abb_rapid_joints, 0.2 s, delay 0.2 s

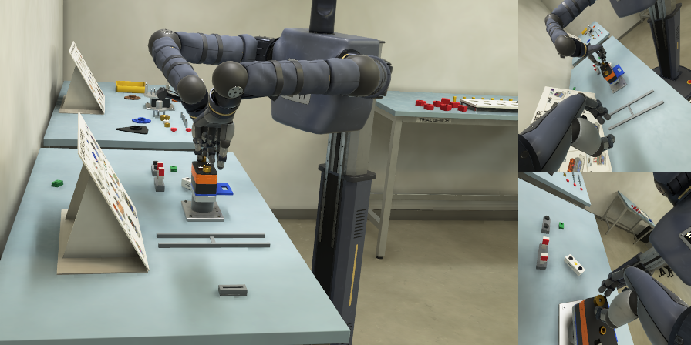R joints 94 13 -105 91 123 -100 -130, 394 -49 999, -1 0 -100, -90 -44 0, 25, tips 15 27 124, 24 67 125, 7 67 125, -10 40 66, -21 39 59. L joints 100 42 -105 56 137 -93 -97, 582 291 1088, 0 0 -100, 34 94 0, 26, tips 14 -26 124, 24 -67 125, 6 -67 125, -10 -40 66, -22 -39 60. Torso joints 749. Base. Camera 1465 1550 1490, -60 -76 -27, -79 60 8
T_ROB_R: MoveAbsJ [94.2,12.8,-105.0,91.1,122.5,-100.0,-130.3], vmax, fine, tool0;
T_ROB_R: g_MoveTo 25.0;
T_ROB_R: Set_thumb [14.8,27.1,124.4];
T_ROB_R: Set_index [23.5,67.0,125.2];
T_ROB_R: Set_middle [6.6,67.2,125.5];
T_ROB_R: Set_ring [-9.8,40.0,65.7];
T_ROB_R: Set_little [-21.2,39.4,59.2];
T_ROB_L: MoveAbsJ [100.3,42.2,-104.7,56.0,137.3,-92.6,-97.3], vmax, fine, tool0;
T_ROB_L: g_MoveTo 26.1;
T_ROB_L: Set_thumb [14.4,-26.2,124.0];
T_ROB_L: Set_index [23.7,-67.4,125.2];
T_ROB_L: Set_middle [6.1,-67.3,125.0];
T_ROB_L: Set_ring [-10.1,-40.0,65.8];
T_ROB_L: Set_little [-21.6,-38.7,59.8];
Set_torso [749.4];
Set_base [0.0,0.0,0.0];

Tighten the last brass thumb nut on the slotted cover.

T_ROB_R: MoveAbsJ [94.3,11.7,-105.8,91.1,121.1,-100.9,-132.9], vmax, fine, tool0;
T_ROB_R: Set_thumb [15.0,27.6,124.4];
T_ROB_R: Set_middle [6.6,67.3,125.5];
T_ROB_R: Set_ring [-9.9,40.2,65.3];
T_ROB_R: Set_little [-21.7,39.3,59.0];
T_ROB_L: MoveAbsJ [100.2,42.3,-104.7,56.1,137.3,-92.6,-97.4], vmax, fine, tool0;
T_ROB_L: g_MoveTo 26.3;
T_ROB_L: Set_thumb [14.3,-26.0,123.9];
T_ROB_L: Set_index [23.7,-67.3,125.2];
T_ROB_L: Set_middle [6.0,-66.8,125.2];
T_ROB_L: Set_ring [-10.2,-39.9,65.8];
T_ROB_L: Set_little [-21.4,-38.7,59.8];
Set_torso [750.3];
Set_base [0.1,0.0,0.0];
